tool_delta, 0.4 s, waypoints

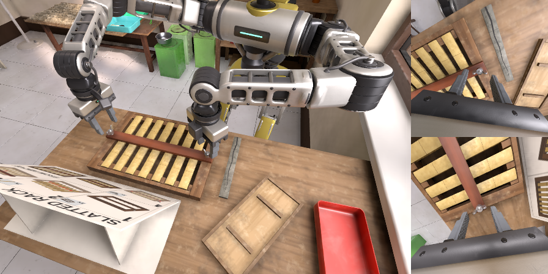R -322 467 438, -1 100 0, -45 0 -89, 50. L -3 464 343, 0 100 0, 59 0 -81, 50. Base. Camera 553, -1 77 63, 100 2 0

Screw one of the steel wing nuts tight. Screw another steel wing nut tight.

R500500502500500467500 L501499505500500473500
